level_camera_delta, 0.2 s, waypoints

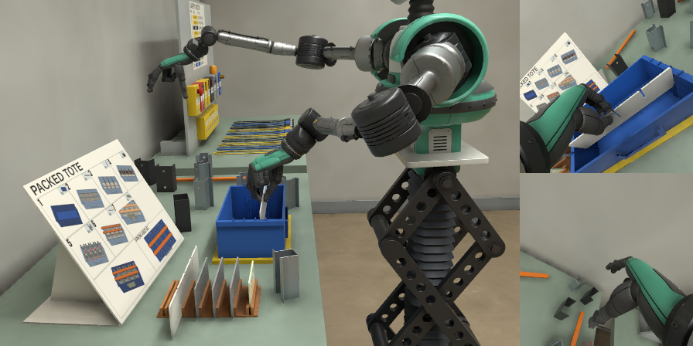R -303 175 1764, -20 98 3, -97 -21 14, 96, tips 15 -12 123, 23 106 124, 6 106 125, -10 40 66, -21 39 59. L -7 391 1276, -13 99 3, 98 13 -16, 0, tips 15 -41 123, 23 -54 125, 6 -52 125, -10 -43 56, -22 -42 51. Base. Camera 507, -1 25 97, 100 4 0

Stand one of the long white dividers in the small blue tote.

R500500500t500500500i499500500m500500500r500500500l500500501 L501529500500499500500t502466481i496520490m499519488r500500500l500500500 B500500500
